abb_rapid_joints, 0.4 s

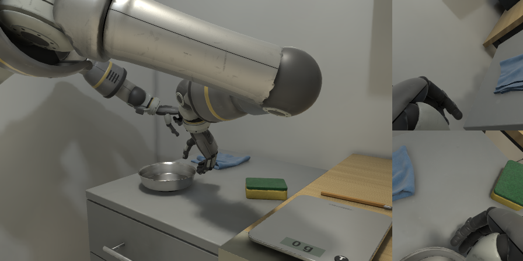R joints 90 52 -85 122 -132 70 -40, 593 -106 791, 4 65 -76, 55 -65 -53, 31, tips 13 18 105, 18 61 105, 3 61 105, -10 62 102, -24 63 92. L joints 115 31 -129 58 31 25 66, 830 145 795, 27 -32 -91, -58 69 -42, 15, tips 12 -20 105, 13 -59 105, 5 -36 62, -8 -34 55, -18 -33 50. Torso joints 146. Camera -64 -654 1046, 76 62 -20, 63 -77 0
T_ROB_R: MoveAbsJ [90.4,52.1,-85.2,121.7,-132.2,70.2,-40.5], vmax, fine, tool0;
T_ROB_R: g_MoveTo 31.0;
T_ROB_R: Set_thumb [12.6,17.6,104.5];
T_ROB_R: Set_index [17.8,61.1,105.2];
T_ROB_R: Set_middle [2.9,61.2,105.1];
T_ROB_R: Set_ring [-10.2,61.6,102.3];
T_ROB_R: Set_little [-23.6,63.0,92.1];
T_ROB_L: MoveAbsJ [115.3,30.6,-129.3,58.2,30.8,25.3,65.9], vmax, fine, tool0;
T_ROB_L: g_MoveTo 15.5;
T_ROB_L: Set_thumb [11.9,-19.7,104.8];
T_ROB_L: Set_index [12.5,-59.2,105.2];
T_ROB_L: Set_middle [5.0,-36.3,62.1];
T_ROB_L: Set_ring [-7.8,-33.6,55.2];
T_ROB_L: Set_little [-17.7,-32.6,49.8];
Set_torso [146.4];

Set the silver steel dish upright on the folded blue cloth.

T_ROB_R: MoveAbsJ [86.9,50.5,-86.6,118.0,-136.3,66.9,-40.4], vmax, fine, tool0;
T_ROB_R: g_MoveTo 30.8;
T_ROB_R: Set_thumb [12.5,17.6,104.6];
T_ROB_R: Set_index [18.6,60.8,105.9];
T_ROB_R: Set_middle [2.9,60.9,105.5];
T_ROB_R: Set_ring [-10.2,61.4,102.3];
T_ROB_R: Set_little [-23.5,63.2,92.1];
T_ROB_L: g_MoveTo 15.0;
T_ROB_L: Set_index [12.1,-58.9,105.5];
T_ROB_L: Set_middle [5.0,-36.4,62.3];
T_ROB_L: Set_ring [-7.8,-33.6,55.3];
T_ROB_L: Set_little [-17.5,-32.6,49.9];
